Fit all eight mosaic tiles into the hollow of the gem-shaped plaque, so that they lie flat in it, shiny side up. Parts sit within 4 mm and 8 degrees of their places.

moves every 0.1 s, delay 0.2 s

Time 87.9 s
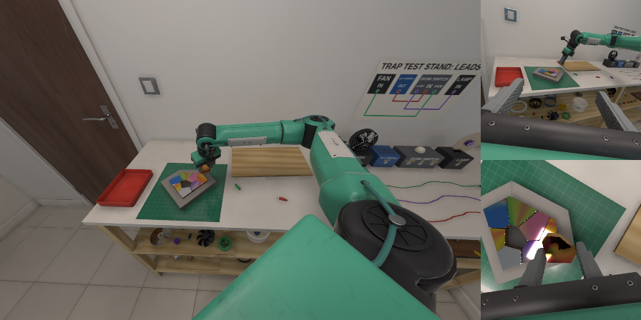C541 R458628379482596522580501561046e565572369 L378580233545507589589499455110e411640147 E463541

R463513484487510490500
R475516488493507494500
R487516493497504498500
R496510497499502499500
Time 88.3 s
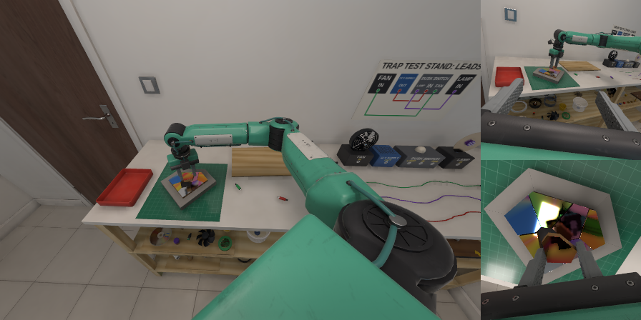C541 R441634372499600501589501546046e538575370 L378580233545507589589499455110e412640147 E463541

R500503500
hold
hold
hold
hold
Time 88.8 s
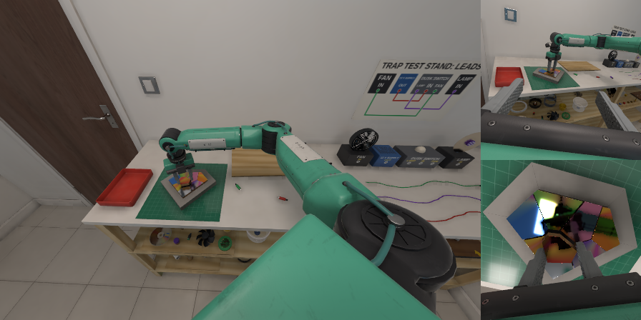C541 R438638371500600500590500543046e532577368 L378580233545507589589499455110e411640147 E463541

R502499500
R503499500
hold
R501499500
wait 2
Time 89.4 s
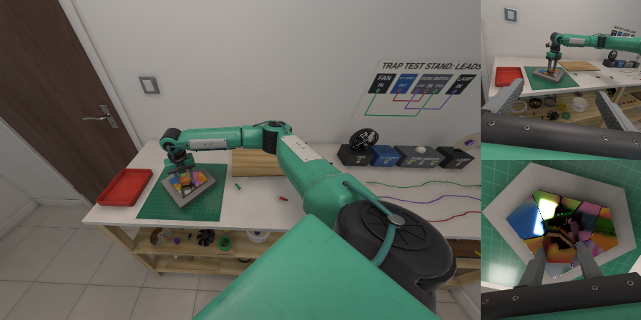C541 R439638371500600500590500543046e532577368 L378579233545507589589499455110e411640147 E463541

R501500500
hold
R501502500
R501503500
R501504500
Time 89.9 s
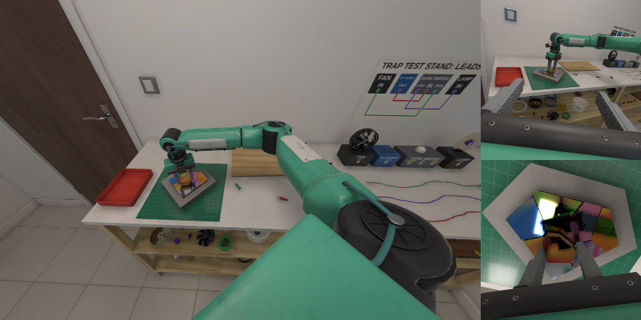C541 R439638371500600500590500543046e532577368 L378579233545507589589499455110e411640147 E463541

R501504500
R501504500
R501504499
R502505499
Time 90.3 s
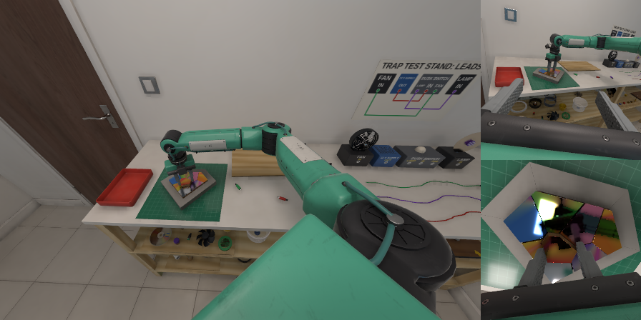C541 R439640371500600500590500543046e532578368 L378580233545507589589499455110e411640147 E463541

R502504500
R501503500
hold
R501500499
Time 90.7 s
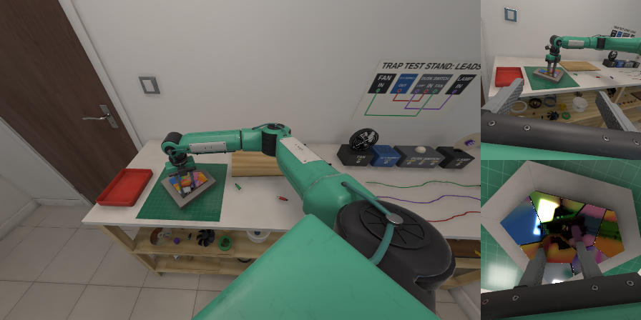C541 R439642371500600500590500543046e532579368 L378579233545507589589499455110e411640147 E463541

hold
hold
R501500499500500501514
R501499499500500501507
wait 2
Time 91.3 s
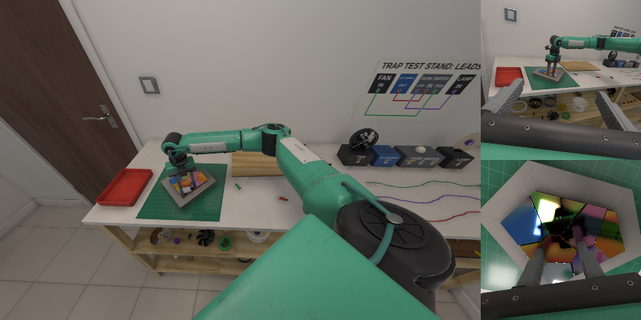C541 R438642371500600500590500543059e532579368 L378580233545507589589499455110e411640147 E463541

hold
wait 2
R502492500
R502483500500499500500
R501474500502497502500
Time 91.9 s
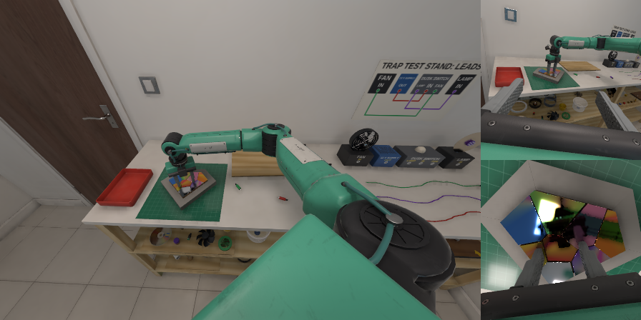C541 R439642371500600500590500543053e532579368 L378580233545507589589499455110e411640147 E463541

R501468499505494505527
R502461499510488509500
R504457498515483513500
R508459496517482513500
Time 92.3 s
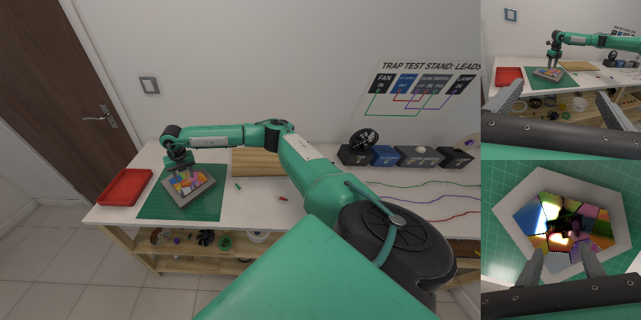C541 R439632371496600504588502548054e534575369 L378580233545507589589499455110e411640147 E463541

R512465493516484511500
R512473492512488507500
R511481492508493504500
R507490495504497502500
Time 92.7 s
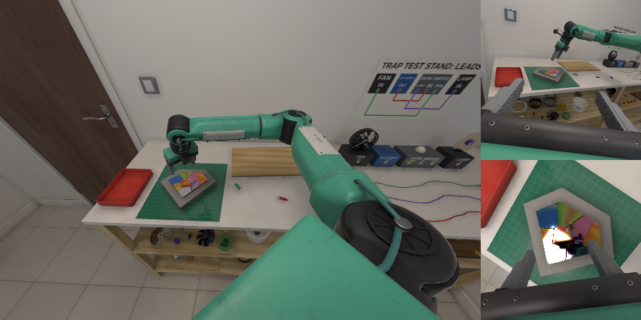C541 R442615369474594523572503569080e548568371 L378579233545507589589499455110e411640147 E463541

hold
hold
hold
hold
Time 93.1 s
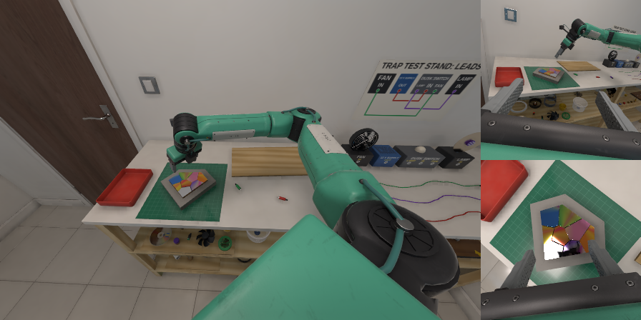C541 R444610368469591528567500574080e552566371 L378579233545507589589499455110e411640147 E463541

hold
R501500499
hold
hold
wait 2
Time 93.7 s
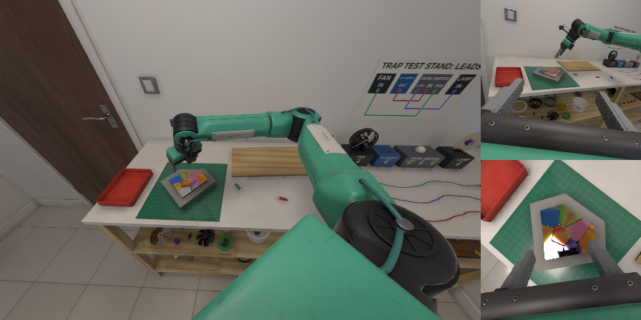C541 R444610367469591528567500574080e552566371 L378579233545507589589499455110e411640147 E463541

hold
hold
hold
hold
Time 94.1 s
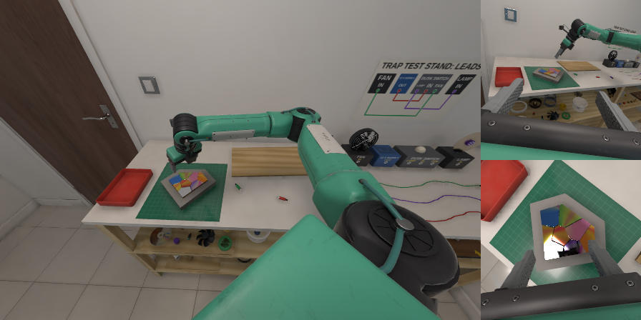C541 R444610367469591528567500574080e552566371 L378579233545507589589499455110e411640147 E463541

hold
hold
hold
hold
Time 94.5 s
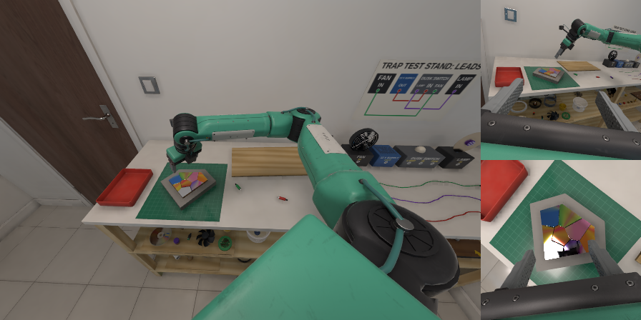C541 R444610367469591528567500574080e552566371 L378579233545507589589499455110e411640147 E463541

done
